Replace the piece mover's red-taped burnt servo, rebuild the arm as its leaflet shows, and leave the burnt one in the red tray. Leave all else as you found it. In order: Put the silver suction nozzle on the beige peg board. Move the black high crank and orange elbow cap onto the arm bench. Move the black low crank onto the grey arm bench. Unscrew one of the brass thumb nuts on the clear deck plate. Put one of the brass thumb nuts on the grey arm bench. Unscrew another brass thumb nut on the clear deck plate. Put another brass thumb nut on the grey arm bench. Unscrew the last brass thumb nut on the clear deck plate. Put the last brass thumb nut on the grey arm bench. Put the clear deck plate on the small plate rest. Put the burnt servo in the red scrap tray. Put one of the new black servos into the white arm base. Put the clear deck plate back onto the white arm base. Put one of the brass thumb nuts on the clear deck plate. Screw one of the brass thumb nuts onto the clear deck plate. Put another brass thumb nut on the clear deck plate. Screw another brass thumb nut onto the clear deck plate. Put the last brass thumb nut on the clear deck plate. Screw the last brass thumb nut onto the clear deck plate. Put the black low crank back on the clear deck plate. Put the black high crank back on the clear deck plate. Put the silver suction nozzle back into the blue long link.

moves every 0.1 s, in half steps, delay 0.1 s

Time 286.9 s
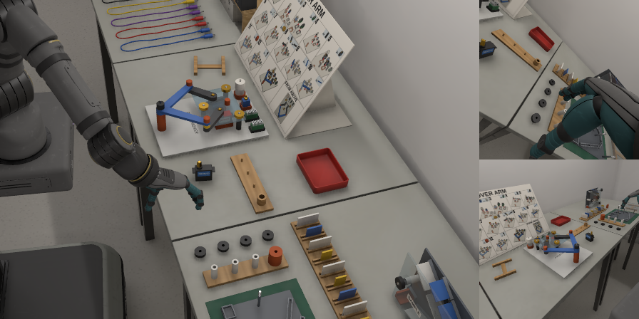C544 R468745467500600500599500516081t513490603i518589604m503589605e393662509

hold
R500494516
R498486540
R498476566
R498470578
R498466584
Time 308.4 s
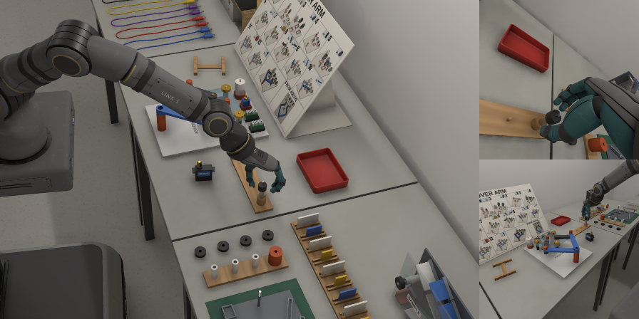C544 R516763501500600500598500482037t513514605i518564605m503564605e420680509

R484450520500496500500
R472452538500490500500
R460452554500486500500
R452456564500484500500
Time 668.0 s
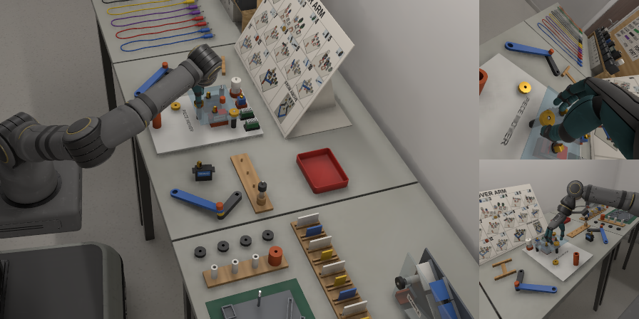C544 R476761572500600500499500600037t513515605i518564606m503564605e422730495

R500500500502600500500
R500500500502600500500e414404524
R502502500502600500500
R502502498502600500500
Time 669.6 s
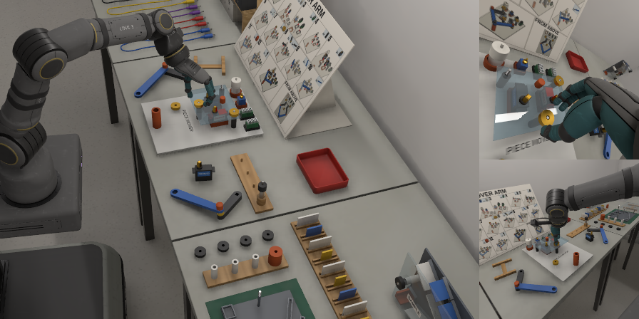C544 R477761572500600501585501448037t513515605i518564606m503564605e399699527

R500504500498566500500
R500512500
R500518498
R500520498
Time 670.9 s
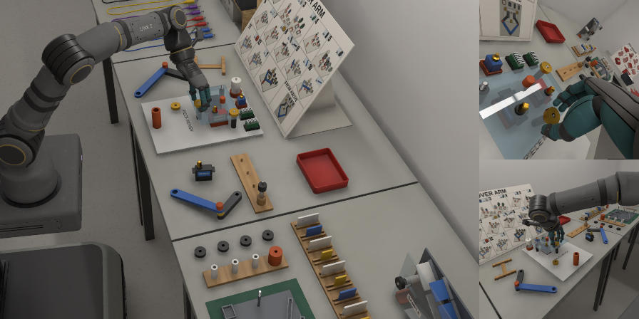C544 R477765572501600500556500417031t513518605i518561606m503561605e410705532

Rt500505500i500494500m500495500
Rt500500499i500494500m500495500
Ri500494500m500495500
Ri500499500m500495500
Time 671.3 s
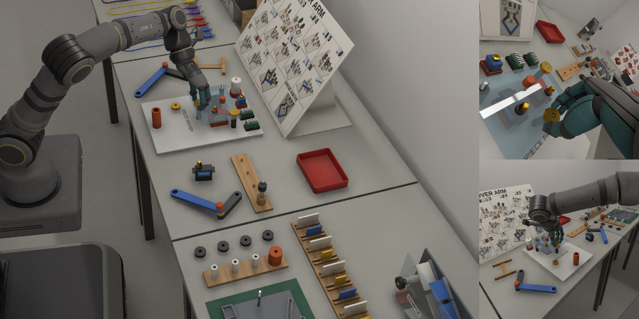C544 R477765572501600500556500417022t513521605i518555606m503555605e410705532

Rm500495500
Rt500500501m500495500
Rt501504499i499493498m500499499
Rt501510498i499490497m500497498
Rt501514497i499488497m500496498
R500500500t501514497i500488497m500495498
Rt502515496i500487496
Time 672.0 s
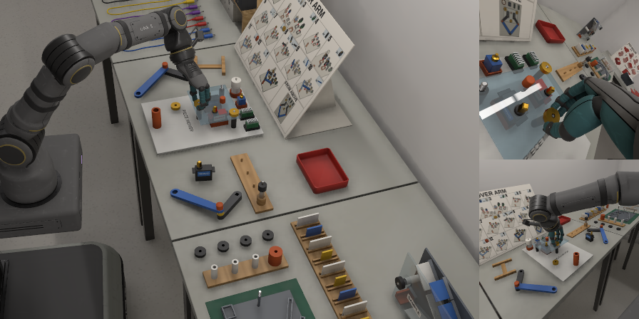C544 R477765572501600500556500417019t512521604i518553606m503552605e410705532

hold
R500500500500488500500
R500500500500470500500
R500500500500452500500
R502500500500440500500e458474470
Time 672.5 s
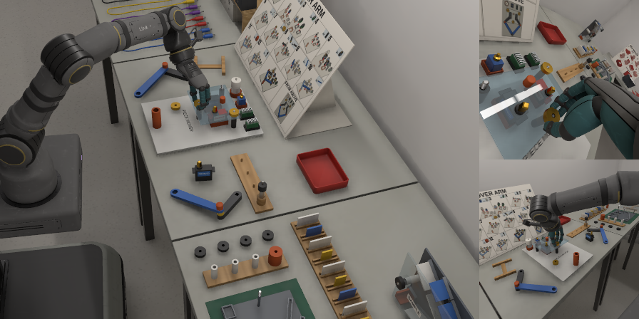C544 R477765572501600500560500420018t512522604i519553606m503552605e409705532

R500500502500432500500
R500498502500430500500
R500500502500428500500
R500500502500428500500
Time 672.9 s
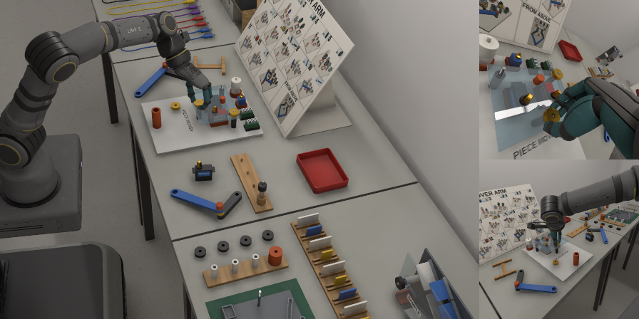C544 R477765572501600500583499444018t512522604i519553606m503552605e402701527

R500500502500428500500
R500500500500428500500e452486484
R500500500500428500500
R500502502500428500500
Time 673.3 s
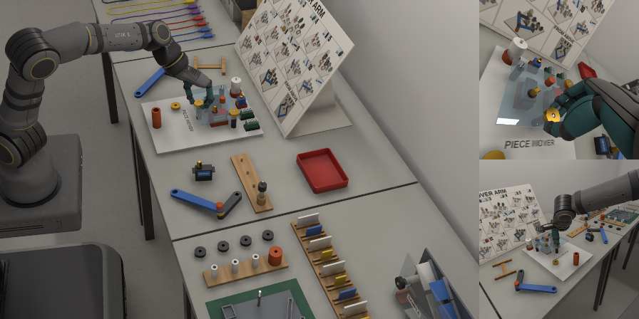C544 R477765572501600500598499479018t512522604i519553606m503552605e393697525

R500502502500428500500
R500502502500428500500
R498500502500428500500e530522416
R498500500500428500500
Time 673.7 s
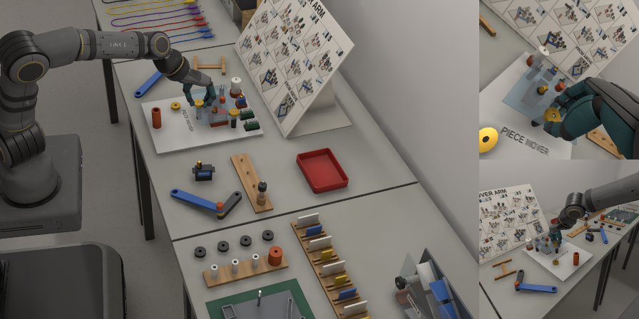C544 R477765572501600500599499516018t512522604i519553606m503552605e390697521

R498500500502428502500
R498500500502428502500
R498500500502428502500
R498500500500426500500
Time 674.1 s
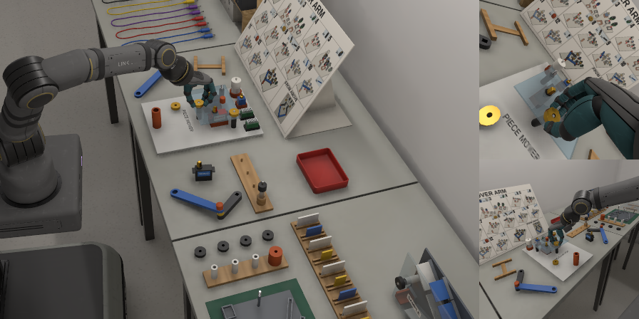C544 R477765572501600500586499552018t512522604i519553606m503552605e398703506

R498500500500426500500
R498500500500426502500
R498500500500428502500
R498500500500428502500
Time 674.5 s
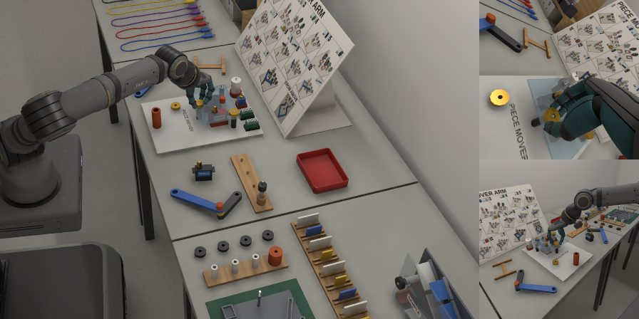C544 R477765572501600500556499583018t512522604i519553606m503552605e410717493

R498502500500428502500
R496502500500428502500t503514496i498486495
R496500500500428500500
R496500500500428500500
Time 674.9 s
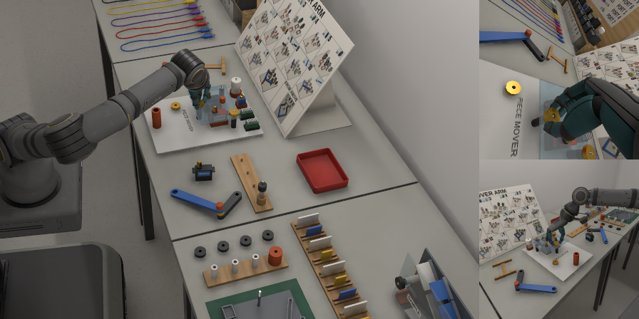C544 R477765572501600500526500597018t512522604i519553606m503552605e417725492

R498500498498426500500
R498500498498428500500e552546544
R498500498498432500500
R498500498500438500500
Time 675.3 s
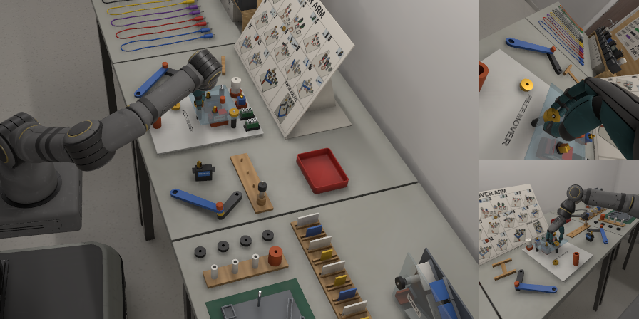C544 R476765573501600500488500599018t512521604i517553606m503551605e425733496

R498500498500454502500
hold
hold
R500500498498496500500
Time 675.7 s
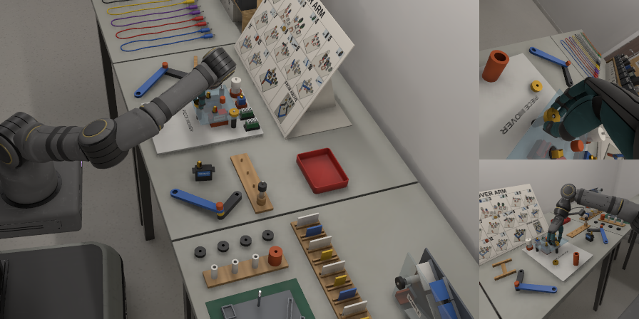C544 R476765573500600501460499592018t513521604i517553606m503551605e430737503

hold
hold
Rt502513497i500489496m501498499
Rt501505499i500495499m500499500
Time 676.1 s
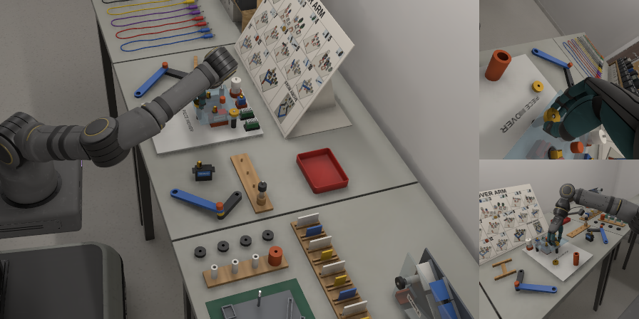C544 R476765573500600500459500591018t513521604i517553606m503551605e430737503

Rt500499500i500501500m500501500
Rt500499500
Rt500498500i500502500m500502500
Rt500498500i500502500m500502500
Rt500495500i500505500m500505500
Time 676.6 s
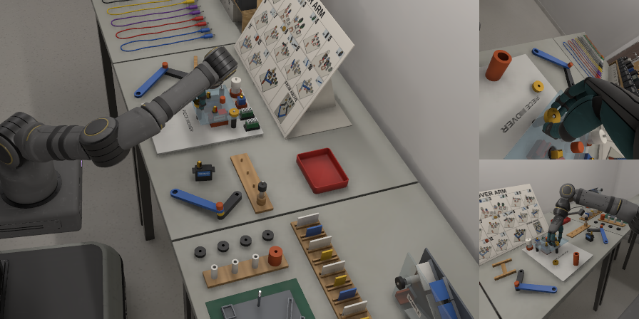C544 R476765572500600500459500591023t512519604i518556606m503554605e430737503

Rt500493500i500509499m500511500
Rt500496500m500509500
Rt500499500i500505499
hold
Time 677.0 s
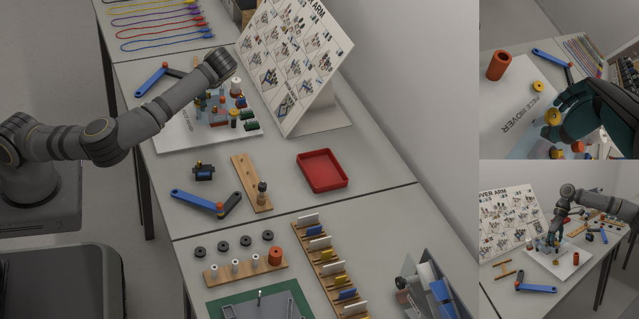C544 R476765572500600500459500591037t512514604i518564605m503563605e430737503

R500492500
R500484500
R500480500500514500500
R500480500500530500500
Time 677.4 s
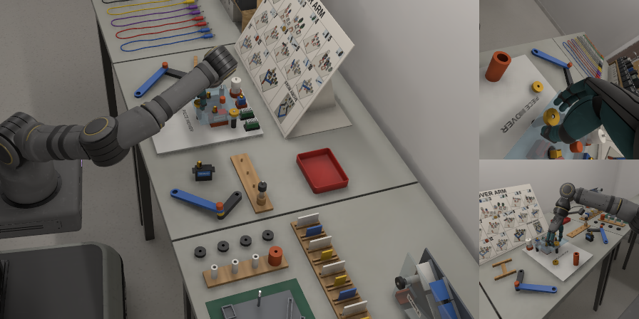C544 R476764572500600500459500591037t512515604i518564605m503564605e430737503

R500484500500554500500
R500490500502576500500
R500494500502590500500e440454440
R502498498502598500500
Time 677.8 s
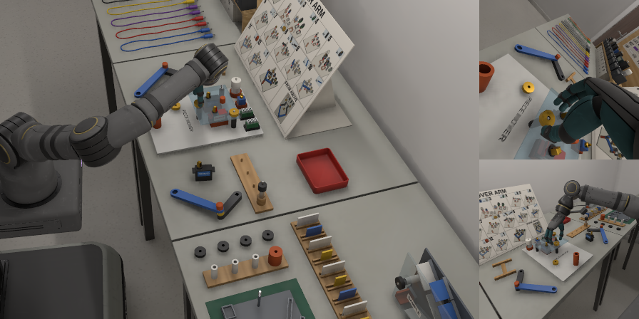C544 R476761573500600499486501599037t512515604i518564605m503564605e426733499

R502500498502600500500
R502500498502600500500
R500500500502600500500e416408508
R500500500502600500500
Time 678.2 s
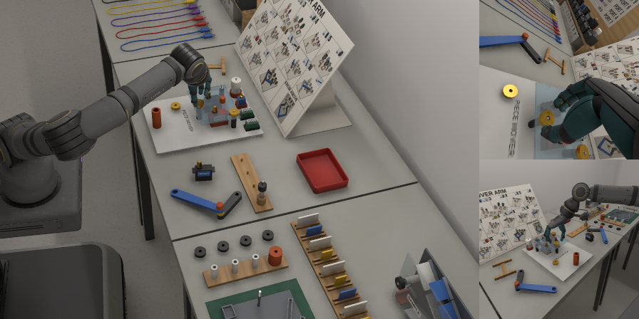C544 R477761572500600500538500593037t512515604i518564605m503564605e415723493

R500500500502600500500
R500500498500600500500
R502502498500602500500
R502502498500602500500
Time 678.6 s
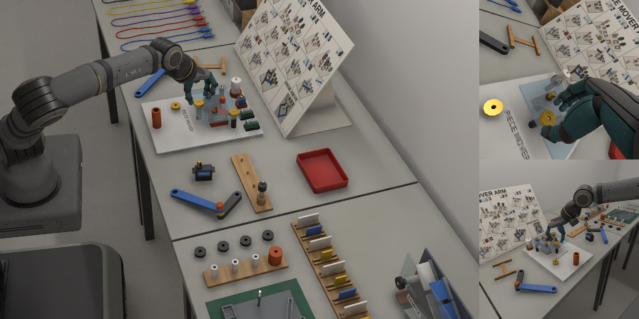C544 R476761572500600500579500561037t512515604i518564605m503564605e402707500

R502502500500602500500e430444632
R500500500500602498500
R502496498500602498500
R502494498500602496500
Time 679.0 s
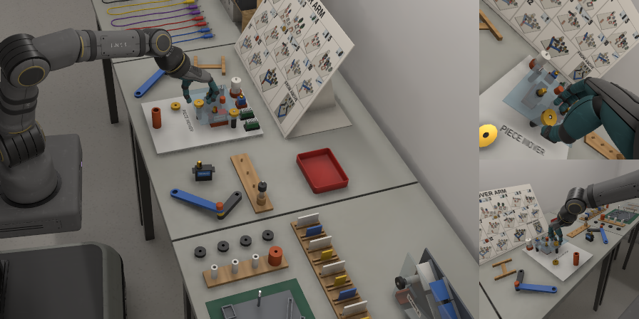C544 R477762573499600500600501505037t512515604i518564605m503564605e390697523

R502494498500602496500
R502496498500602498500
R502498498500602498500e584532522
R502500498500600500500
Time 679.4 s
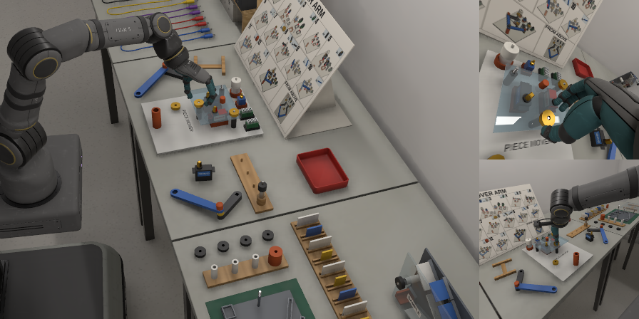C544 R477761572500600501591500459037t512515604i518564605m503564605e395698526

R500502498498590500500
R500502498498576500500
R500508498498552500500
R500514498
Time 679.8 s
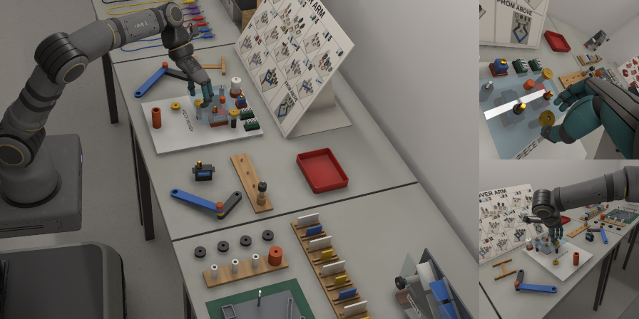C544 R477761572500600500563500422037t512515604i518564605m503564605e407703530

R500518498
R500520498500504500500
hold
R502510498
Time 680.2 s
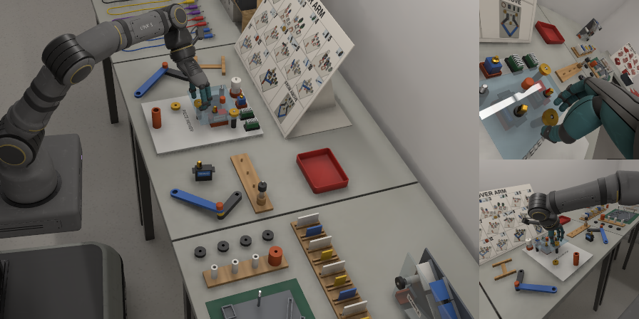C544 R477764572500600500556500417037t512515604i518564605m503564605e410705532

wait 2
R500500500
hold
Rt500502500i500499500m501498500
Rt500505500i500496500m501495500
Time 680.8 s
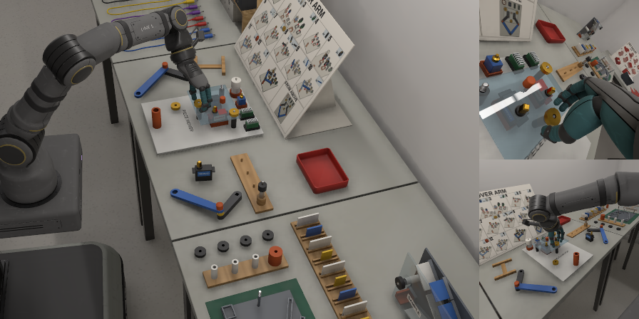C544 R477765572500600500556500417037t512515604i518564605m503564605e410706533

hold
Rt500504500i500496500m500495500
Rt500504500i500496500m500495500
Ri500496500m500495500
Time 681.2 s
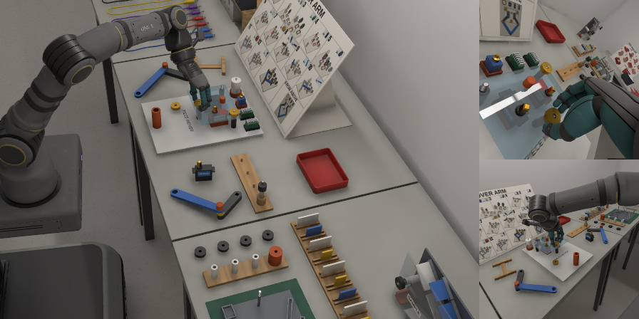C544 R477765572500600500556500417026t512520604i517559605m504557605e410706533

Rt500503500m500495500
Rt500498500i500497500m500495500
Ri500497500m500497500
Ri500497500m500500499
Ri500496500
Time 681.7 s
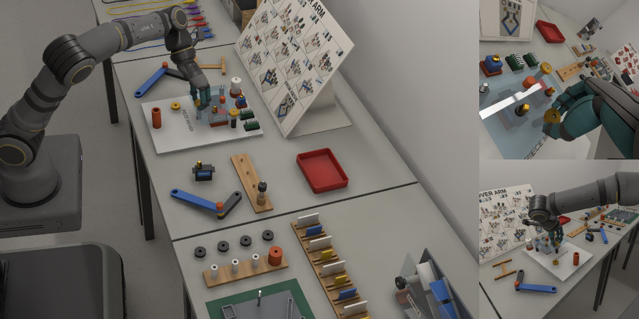C544 R477765572500600500556500417023t512519604i517555605m504554605e410706533

Rt500502500i500501500m500498499
Rt501507499i500498499m500496499
Rt501511498i500495498m500495499
Rt501509498i500495499
R500498498500498500500t501510498i500494499m500495499
R500498498500486500500
R500498500500470500500t501510498i499493498m500494498
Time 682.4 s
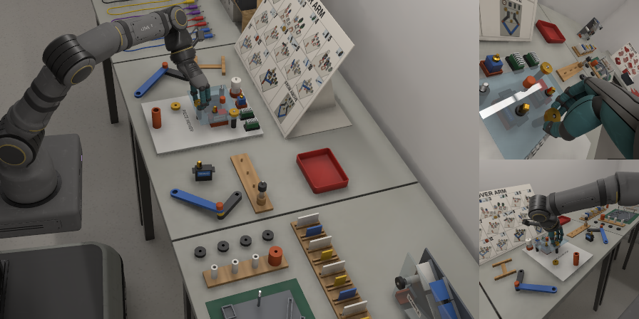C544 R477765572500600500556500417019t513521604i518554605m503552605e410706532

R502498500500452500500t501511498
R502500500500440500500e460476470
R502500500500432500500
R502500500500430500500
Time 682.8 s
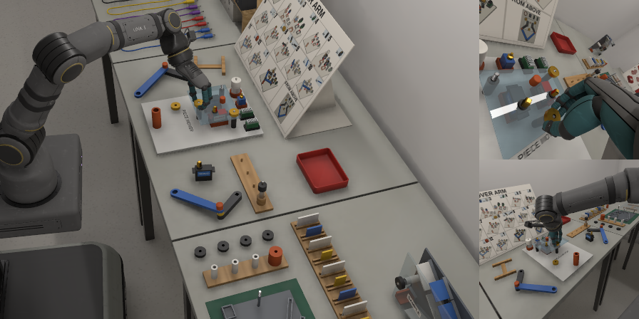C544 R477765572500600500574500433019t514521605i517554605m503552605e406703530

R500500500500428500500t499511497
R500500502500428500500
R500500500500428500500
R502500500500428500500e454484482
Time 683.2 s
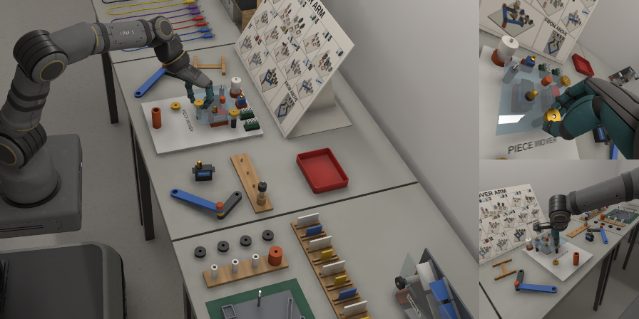C544 R477765572500600500594500465019t513521604i517554605m503552605e398699526

R502500500500428500500
R502500500500428500500
R500500500500428500500e492502458
R500500500500428500500
